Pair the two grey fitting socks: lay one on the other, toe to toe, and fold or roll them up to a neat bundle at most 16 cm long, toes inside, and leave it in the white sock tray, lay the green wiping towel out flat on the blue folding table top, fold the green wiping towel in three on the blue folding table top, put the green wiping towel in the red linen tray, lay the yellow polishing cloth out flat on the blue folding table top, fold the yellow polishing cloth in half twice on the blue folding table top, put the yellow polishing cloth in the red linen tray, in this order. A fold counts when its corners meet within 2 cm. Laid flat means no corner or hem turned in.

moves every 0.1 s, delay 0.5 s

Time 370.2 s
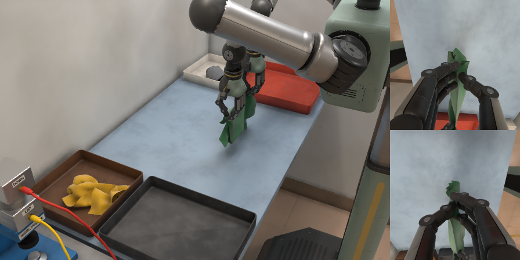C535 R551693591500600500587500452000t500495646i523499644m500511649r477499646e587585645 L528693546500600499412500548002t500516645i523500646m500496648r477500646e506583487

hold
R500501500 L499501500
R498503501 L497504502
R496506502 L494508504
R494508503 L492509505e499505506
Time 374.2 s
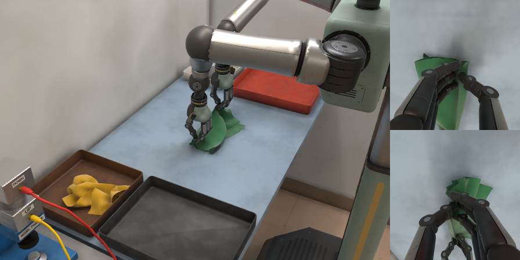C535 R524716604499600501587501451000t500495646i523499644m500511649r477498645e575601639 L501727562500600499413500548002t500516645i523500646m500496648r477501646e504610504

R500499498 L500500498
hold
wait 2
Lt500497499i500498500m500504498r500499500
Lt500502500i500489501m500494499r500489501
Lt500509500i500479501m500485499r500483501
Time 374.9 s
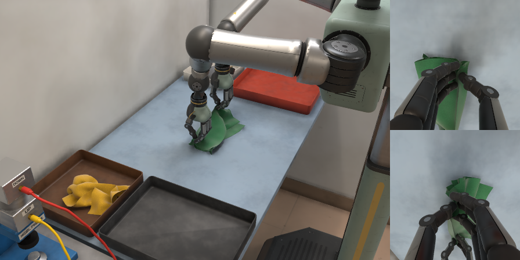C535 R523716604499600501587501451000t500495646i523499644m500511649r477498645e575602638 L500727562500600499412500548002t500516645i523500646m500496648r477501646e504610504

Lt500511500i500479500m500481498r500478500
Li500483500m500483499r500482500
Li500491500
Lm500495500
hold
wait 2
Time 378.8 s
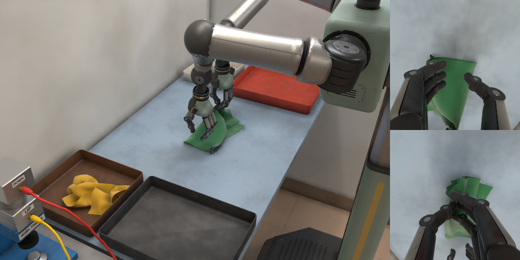C535 R523716604499600500587501451000t500495646i523499644m500511649r477496644e575602638 L501719559495600502413495548034t500527645i523475646m500475646r477475647e503604497

L507498496502500503500
L507499496502500503500
L506499496502500503500
L506499497502500504500
L506499497502500504500
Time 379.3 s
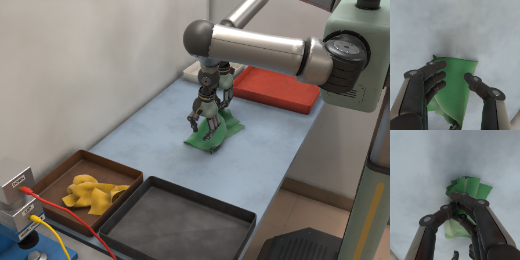C535 R523716604499600501587501451000t500495646i523499644m500511649r477496644e575602638 L504718558490599505413489548034t500527645i523475646m500475646r477475647e502603495

L507499497502500503500
L507499497502500503500
L506499497502500503500
L506499497502500504500
L506500496501500504500
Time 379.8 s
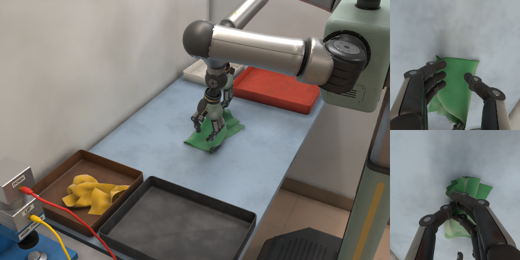C535 R523716604499600501587501451000t500495646i523499644m500511649r477496644e575602638 L507718556484598508414482547034t500527645i523475646m500475646r477475647e502602493

L507500496501500503500
L507500497502500503500
L507500497502500504500
L507501497502500504500
L506501497501500503500
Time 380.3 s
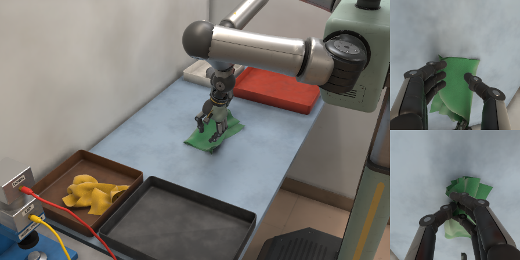C535 R523716604499600501587501451000t500495646i523499644m500511649r477496644e575602638 L510718554477596512416474547034t500527645i523475646m500475646r477475647e502603493

L506501497501500503500
L506501497502500503500
L506502497502500503500
L506502497502500503500e499508501
L505502497501500503500
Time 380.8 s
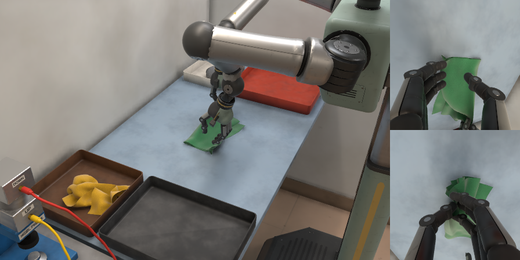C535 R523716604499600501587501451000t500495646i523499644m500511649r477496644e575602638 L513718553471595515417468546034t500527645i523475646m500475646r477475647e502604494

R501499500 L505502497502500503500e498512500
L506502497502500504500
L506502497502500504500
L505502498502500504500
L505504498502500503500
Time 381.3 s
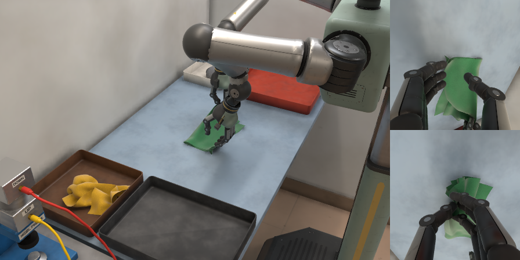C535 R523716604499600501587501451000t500495646i523499644m500511649r477496644e575601638 L515719551466592518419462545034t500527645i523475646m500475646r477475647e502606495

L504505499501500503500e500511503
L503505499501500503500
L503505498502500503500
L503505498502500503500e500512500
L503504500e500513498
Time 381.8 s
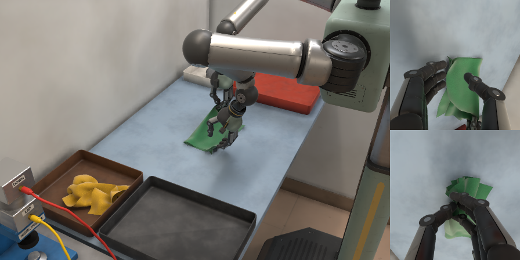C535 R523716604499600501587501451000t500495646i523499644m500511649r477496644e575601638 L518721550460589522422454543034t500527645i523475646m500475646r477475647e502611497

L502504500
L501504499e499509494
L501505499
L501505499
L500504501
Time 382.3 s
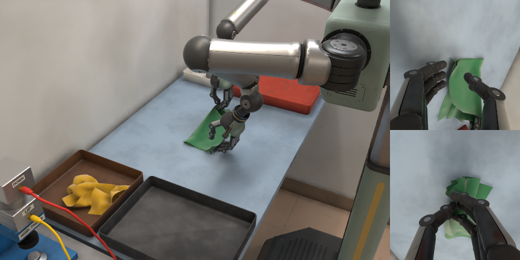C535 R523716604499600501587501451000t500495646i523499644m500511649r477496644e575602638 L519724550456587524424450542034t500527645i523475646m500475646r477475647e502617498

L498502502
L496500503
L496500503
L496500502
L496500502
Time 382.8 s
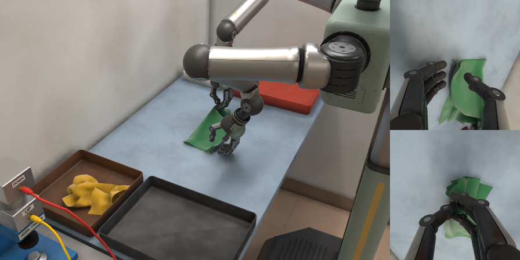C535 R523716604499600501587501451000t500495646i523499644m500511649r477496644e575602638 L519727550456587524424450542034t500527645i523475646m500475646r477475647e502620496

L496500503
L497500502
hold
L501499500
hold
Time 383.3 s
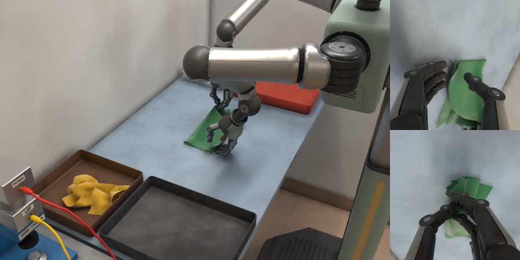C535 R523716604499600501587501451000t500495646i523499644m500511649r477496644e575602638 L516728551456587524424450542034t500527645i523475646m500475646r477475647e502620495

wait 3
L502499500
hold
hold
Lt500499500i500501500m500501500r500501500
Lt500496500i500504500m500504500r500504500
Lt500495500i500505500m500505500r500505500
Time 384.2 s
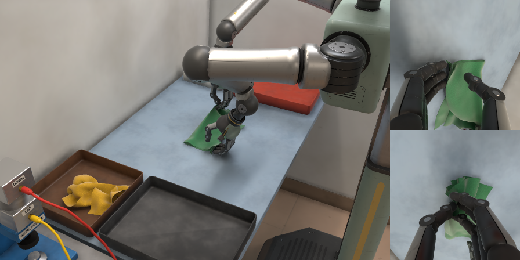C535 R523716604499600501587501451000t500495646i523499644m500511649r477496644e575602638 L515728552456587524424450542034t500527645i523475646m500475646r477475647e502620495

Lt500495500i500505500r500505500
Lt500495500i500505500m500505500r500505500
Lt500495500i500505500m500505500r500505500
Lt500495500i500505500r500505500
Lt500495500i500505500m500505500r500505500
Lt500495500i500505500m500505500r500505500
Lt500495500i500505500r500505500
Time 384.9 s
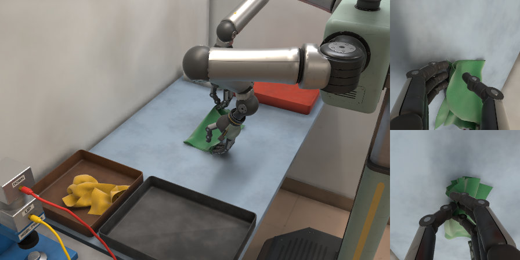C535 R523716604499600501587501451000t500495646i523499644m500511649r477496644e575602638 L515728552456587524424450542025t500522645i523480646m500479646r477480647e502620495

Lt500495500i500505500m500505500r500505500
Lt500495500i500505500m500505500r500505500
Lt500495500i500505500m500505500r500505500
Lt500495500i500505500m500505500r500505500
Lt500495500i500505500m500505500r500505500
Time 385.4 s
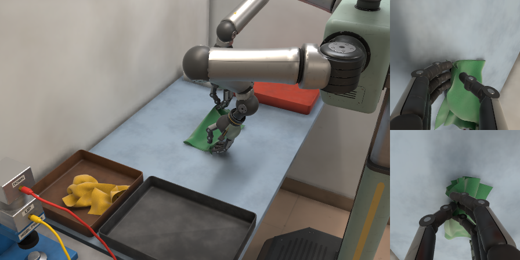C535 R523716604499600501587501451000t500495646i523499644m500511649r477496644e575602638 L515728552456587524424450542012t500516645i523487647m500486646r477487647e502620495

Lt500495500i500505500m500506500r500505500
Lt500494499i500505500m500507499r500506500
Lt500496498i500501499m500504498r500501499
Lt500491496i500503498m500507497r500503498
Lt500487495i500504498m500509497r500504498
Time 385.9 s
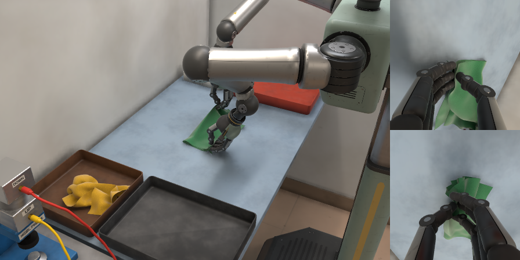C535 R523716604499600501587501451000t500495646i523499644m500511649r477496644e575602638 L515728552456587524424450542001t500510645i523494647m500491647r477494647e502620495

Lt500486494i500505498m500510496r500505498
hold
hold
hold
hold
hold
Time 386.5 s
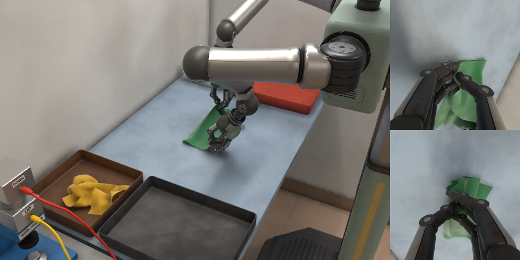C535 R523716604499600501587501451000t500495646i523499644m500511649r477496644e575602638 L515728552456587524424450542001t500509646i523500645m500491648r477499646e502620495

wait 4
R501498500 L500496500499500499500
R500496501 L499492501498500497500
R499495501 L497488502498500496500
R499494501 L494486502497500495500
R498494502 L492485503497500494500
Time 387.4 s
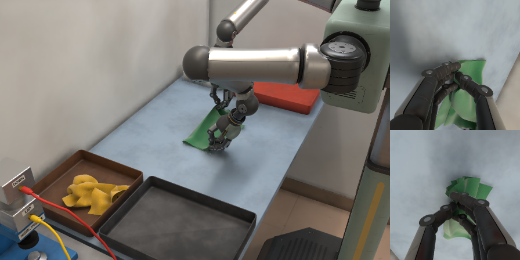C535 R523716604499600501587501451000t500495646i523499644m500511649r477496644e575602638 L515728552456587524424450542001t500509646i523501645m500490648r477501645e502620495

R498495503 L492485503497499494500e499483494
R497496503501499500500 L492486504497499495500
R497497503 L492487505497500495500
R498499503500500500500 L491488504497500494500
R496497504 L490486505497500495500
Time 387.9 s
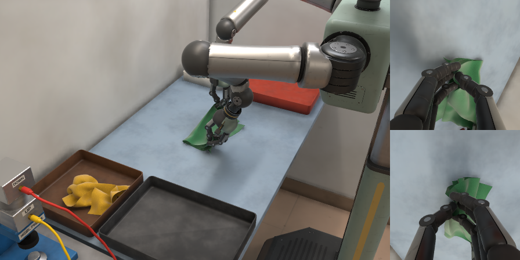C535 R522714605499600500587501452000t500495646i523499644m500511649r477496644e575601639 L512722553463591520421458544001t500508646i523502645m500490648r477501645e501614492

R496497503 L491487505497500495500
R496497503 L491487506498500495500
R496498504 L490488506498500495500
R496498504 L489490505497500495500
R496498504 L488492506497500495500
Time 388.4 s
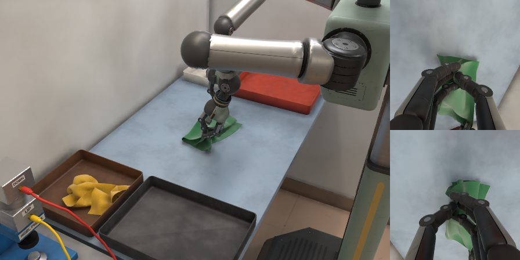C535 R520712607499600501588501452000t500495646i523499644m500511649r477496644e575599638 L507716556472595514417469546001t500508646i523502645m500490649r477501645e501607490

R496499504 L487493507497500495500
R495499505 L486495507497500495500
R494500506 L486497507497500495500
R493501506 L487497506498500495500
R493501506 L487497506498500495500
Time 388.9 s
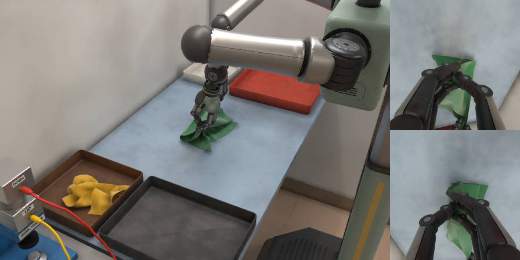C535 R517712609499600501588501452000t500495646i523499644m500511649r477496644e574599637 L501710559482598509414480547001t500508646i523502645m500490649r477501645e501604490

R494501505 L486497507498500496500
R495502505 L486497508498500496500
R494503505 L486498507497500496500
R494503505 L486499507497500496500
R494504506501500502500 L485500506499500499500
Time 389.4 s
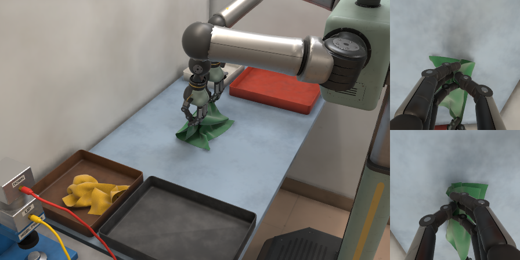C535 R513712612499600501588501452000t500495646i523499644m500511649r477496644e573600636 L493708563492600504413491548001t500508646i523502645m500490649r477501645e502604494

R494504506502500503500 L486501505
R494503505502500504500e499510500 L488503505502500503500
R494503504502500504500 L488505505502500504500e502503507
R495505504502500504500 L489507504502500505500
R495505504502500504500 L490508505502500505500
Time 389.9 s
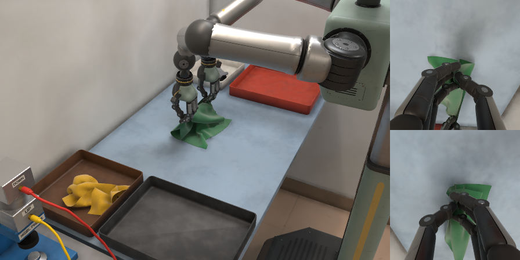C535 R510714616498600501588502452000t500495646i523499644m500511649r477496644e572602635 L485708567498600500412498548001t500508646i523502645m500490649r477501645e504605502

R496506504502500504500 L491510505502500504500
R496505504502500504500 L491509505502500503500
R497504503502500503500 L493507504502500503500
R498503502 L496505502
L499502500501500501500
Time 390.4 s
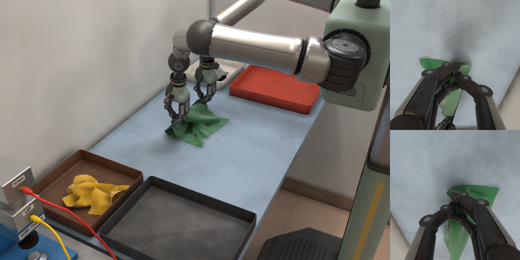C535 R506717618492600505587510452000t500495646i523499644m500511649r477496644e572605635 L478712570492600503413491548001t500508646i523502645m500490649r477501645e504607505

R500499499500500501500
hold
R501499500
hold
L501500500
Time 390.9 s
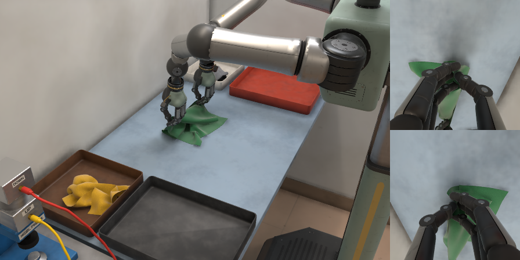C535 R504720620488599508587514453000t500495646i523499644m500511649r477496644e572607636 L475716572488599506413487548001t500508646i523502645m500490649r477501645e504609506

R500500500 L500502500500500501500
R498502501501500501500 L499504500501500502500
R497504502502500502500 L497506501501500503500
R497506503502500503500 L496508502501500503500
R496507503501500503500 L496509503502500503500
R495507503501500504500 L496509503502500503500
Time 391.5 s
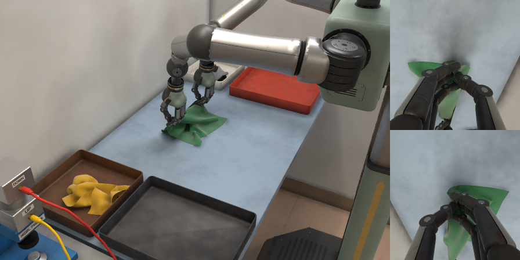C535 R503720620487599507587515453000t500495646i523499644m500511649r477496644e572607636 L475716573487599506413486548001t500508646i523502645m500490649r477501645e504610506

R495506503502500504500 L495508502502500503500
R495506503502500503500 L495508502502500504500
R496505502501500502500e499512500 L497507501
R497503502501500502500 L499505501501500502500
L500502501
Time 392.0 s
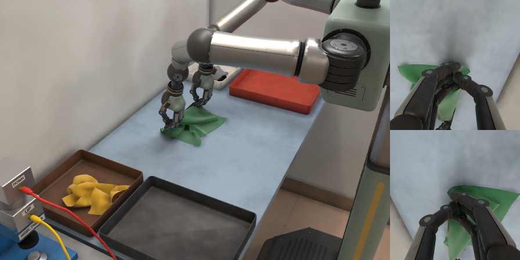C535 R501723622482598510586521453000t500495646i523499644m500511649r477496644e571609636 L472721574483598509414481547001t500508646i523502645m500490649r477501645e505613506

hold
hold
hold
hold
hold
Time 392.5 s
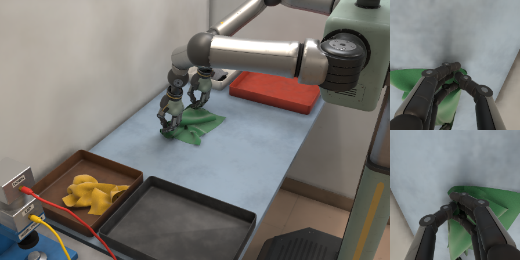C535 R498726623478597512585525454000t500495646i523499644m500511649r477496644e572613636 L470724575478597511415476547001t500508646i523502645m500490649r477501645e505616507

Rt500509494i500502500m500489495r500502500 Lt500491495i500499500m500509496r500499500
Rt500497498i500512502m500499497r500513502 Lt500502498i500489502m500500498r500489502
Rt500483500i500522503m500510498r500525503 Lt500515499i500482501m500489498r500482501
Rt500478500i500523502m500514499r500521502 Lt500519499i500477501m500485498r500477501
Rt500479500i500517500m500514499r500519500 Lt500518500i500481500m500485499r500481500
Rt500488500i500509500m500508500r500511500 Lt500511500m500491500
Lt500505500i500494500r500494500
hold
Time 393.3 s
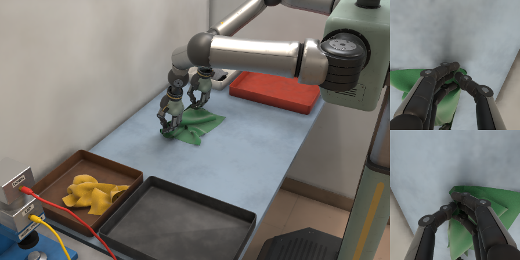C535 R498726623478597512585525454003t500492645i523508646m500512647r477506646e572613636 L470724575478597511415476547004t500510645i523494646m500489647r477493646e505616507

hold
hold
hold
hold
hold
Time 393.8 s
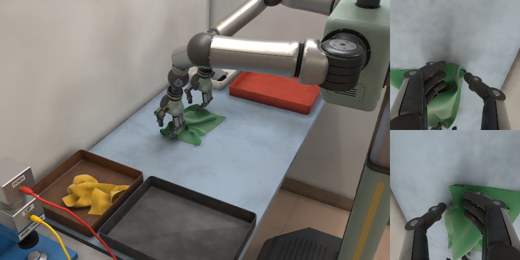C535 R498726623478597512585525454035t500473645i523525647m500525647r477525647e572613636 L470724575478597511415476547035t500527645i523475646m500474646r477475646e505616507

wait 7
R501494499499502500500 L501495499
R502487498498505499500 L500489499499500499500
R504480498497508498500 L501482498499500497500
R506477497496510497500 L504479497498500496500
R507480497496513497500 L505481496498500496500
R507486495496515497500 L506487497498500496500
R507492495497516497500 L506492497498500496500
R508496495497516498500 L507495497498500497500
R509497494497516498500 L509497496498500497500
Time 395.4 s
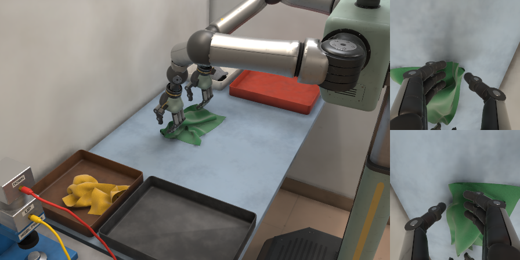C535 R499720623481598511581522445035t500473645i523525647m500525647r477525647e573609637 L470719575481598510414479547035t500527645i523475646m500474646r477475646e504612506

R511496493497516498500 L512497495498500497500
R513497491498516498500 L514497495499500497500
R514498491498516498500 L514497494499500497500
R514498490497516498500 L515497493498500497500
R515498489497516497500 L516497493498500497500
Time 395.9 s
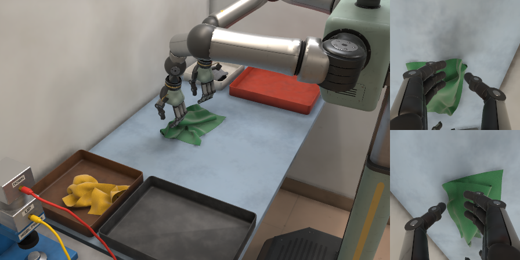C535 R503715620488599508563514423035t500473645i523525647m500525647r477525647e573609638 L473714573487599506413486548035t500527645i523475646m500474646r477475646e505609506

R516499488497516498500 L519498494499500497500
R517499486497516498500 L520499493499500497500e500497499
R519498486497516498500 L520499492498500497500
R520497486498516498500 L519498492498500497500
R516499488498513498500e501501502 L517499494
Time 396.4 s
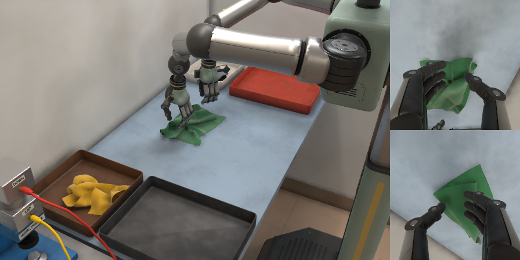C535 R510714615494600506537508407035t500473645i523525647m500525647r477525647e575611640 L480713570493600503413493548035t500527645i523475646m500474646r477475646e504608504

R511499491498509498500 L513499496499500499500
R506499496499505499500 L508499497
R503500499 L503499499500500499500
hold
R501499499
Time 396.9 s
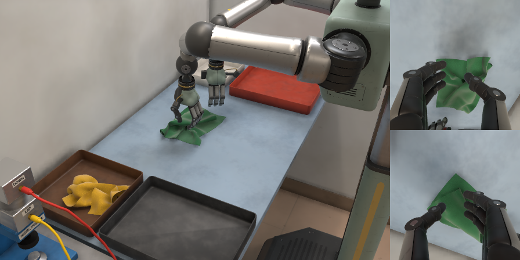C535 R519713608499600502508502400035t500473645i523525647m500525647r477525647e577613643 L490713566498600500412498548035t500527645i523475646m500474646r477475646e503606502

hold
hold
hold
R502500501500496500500e498497499 L502501499
R502502502500492500500 L502504500
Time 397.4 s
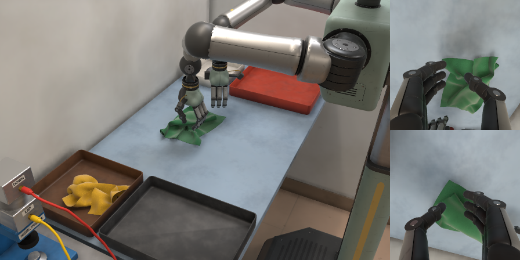C535 R521713606500600501501501400035t500473645i523525647m500525647r477525647e578613643 L493712566499600500412500548035t500527645i523475646m500474646r477475646e503606501

R501503504500487500500 L502507500
R502505506500483500500 L502509499
R501504507500482500500 L501509499
R502505506500482500500 L502509498
R502505505500482500500 L502508498
R502505505500482501500 L503508499
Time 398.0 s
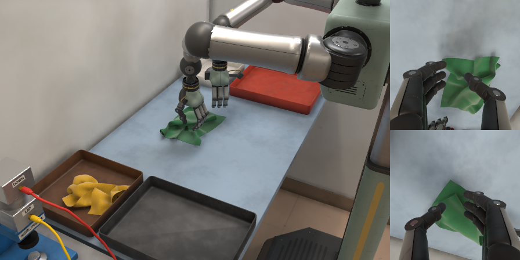C535 R522714607500600501513501401035t500473645i523525647m500525647r477525647e578612643 L493714566500600500412500548035t500527645i523475646m500474646r477475646e503607502

R501505504500482501500 L503508500
R501505504500482500500 L502509500
R501505503501482500500 L501508499
R501506502500482500500 L502508499
R501508501500484500500e496500495 L502508499
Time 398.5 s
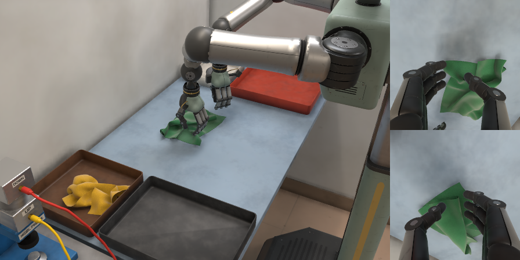C535 R522717611500600501546501411035t500473645i523525647m500525647r477525647e578612644 L494720565500600500412500548035t500527645i523475646m500474646r477475646e503610503

R502512501500486500500 L502508499
R501515500500487500500 L502508500
R500515500500489500500 L502507500
R501514501500492500500 L503507499
R501510500500494501500 L502505499
